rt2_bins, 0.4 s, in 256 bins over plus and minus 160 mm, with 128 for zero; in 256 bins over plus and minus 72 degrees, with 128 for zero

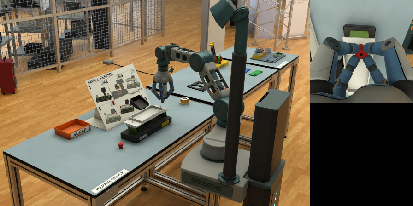R 531 -320 163, 0 0 -100, -68 73 0, 18, tips 0 -19 155, 19 0 156, 0 19 156, -18 0 156. Base. Camera -512 1510 995, 47 -79 -38, -86 -51 0

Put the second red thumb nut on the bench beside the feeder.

0 105 101 112 128 129 50 249 128 128 128 128 128 128 128 128 128 128 128 128 128 128 128
